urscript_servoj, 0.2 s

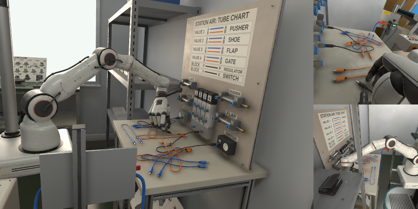R joints -14 49 66 -66 112 125, 695 5 873, 21 -20 -96, -72 -69 -1, 16, tips 24 40 155, 24 93 157, 9 62 105, -14 57 93, -31 55 85. Torso joints 469. Base. Camera 73 -988 1311, 46 85 -24, 88 -46 8
servoj([-0.2410, 0.8632, 1.1464, -1.1589, 1.9578, 2.1876])
rq_move(225)
set_thumb([0.024, 0.040, 0.155])
set_index([0.024, 0.093, 0.157])
set_middle([0.009, 0.062, 0.105])
set_ring([-0.014, 0.057, 0.093])
set_little([-0.031, 0.055, 0.085])
set_torso([0.469])
set_base([0.000, 0.000, 0.0000])

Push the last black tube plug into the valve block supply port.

servoj([-0.2340, 0.8640, 1.1484, -1.1539, 1.9543, 2.1800])
rq_move(236)
set_thumb([0.024, 0.044, 0.155])
set_index([0.024, 0.091, 0.157])
set_middle([0.009, 0.062, 0.106])
set_ring([-0.014, 0.058, 0.093])
set_little([-0.030, 0.055, 0.085])
set_base([0.000, 0.000, -0.0001])
